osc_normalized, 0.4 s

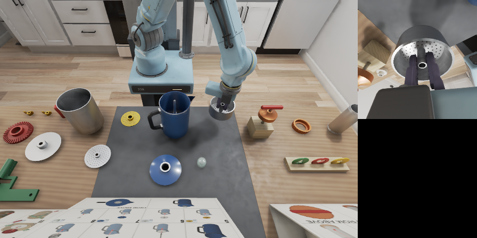R 401 309 123, 0 0 -100, -39 -92 0, 15. Camera 844 137 615, -61 1 -79, 0 100 1

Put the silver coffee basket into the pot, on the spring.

[0.031, -0.281, 0.444, 0.004, -0.003, -0.001, 1.00]
